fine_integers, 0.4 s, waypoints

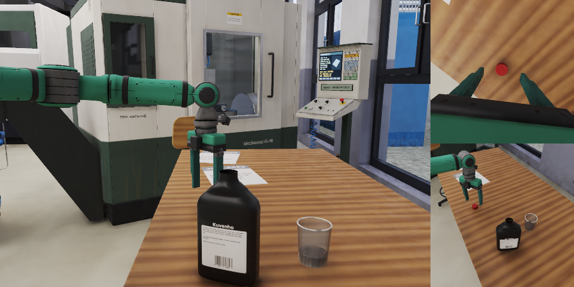R 518 -602 65, 0 0 -100, -80 -61 0, 96. Camera -468 -617 373, 98 -1 -17, -1 -100 0
51812,-60160,6497,-28125,13935,19,9624

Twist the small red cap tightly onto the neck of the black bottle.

51999,-59965,4561,-28127,13939,-13,7024
